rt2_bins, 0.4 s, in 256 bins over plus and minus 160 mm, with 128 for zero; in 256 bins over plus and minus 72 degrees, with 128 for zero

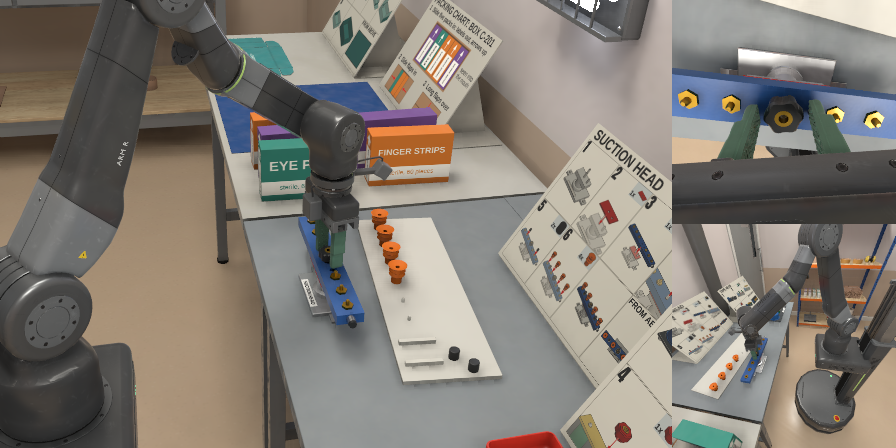R 505 200 89, 0 0 -100, 21 -98 0, 46. Base. Camera 226 -861 809, 22 83 -52, 97 -24 4

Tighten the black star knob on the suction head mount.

0 128 128 128 128 128 126 254 128 128 128
